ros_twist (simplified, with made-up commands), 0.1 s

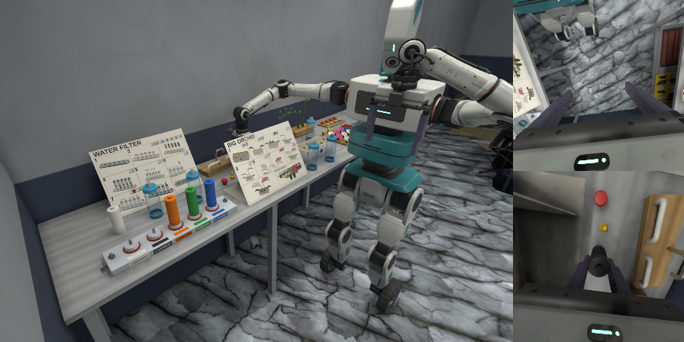R 418 -542 877, 0 0 -100, -1 -100 0, 41. L 406 170 1186, 0 0 -100, 0 100 0, 128. Base. Camera 1216 467 1516, -58 -66 -48, -74 67 -2

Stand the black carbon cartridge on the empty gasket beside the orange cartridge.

right_twist: {linear: {x: 0.000, y: 0.000, z: 0.090}, angular: {x: 0.00, y: 0.00, z: 0.00}}
right_gripper: {position: 0.031}
left_twist: {linear: {x: 0.000, y: 0.000, z: 0.000}, angular: {x: 0.00, y: 0.00, z: 0.00}}
left_gripper: {position: 0.128}
cmd_vel: {linear: {x: 0.000, y: 0.000}, angular: {z: 0.00}}
